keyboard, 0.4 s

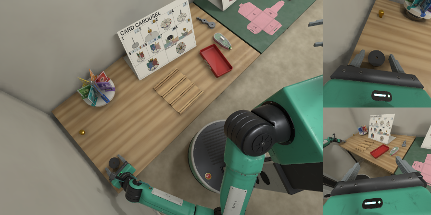R 711 730 612, -94 35 5, 7 5 100, 110. L -237 984 44, -60 58 55, 67 0 74, 74. Base. Camera 1767, 0 95 32, 100 0 0

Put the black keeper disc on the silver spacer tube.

L> f4 x2
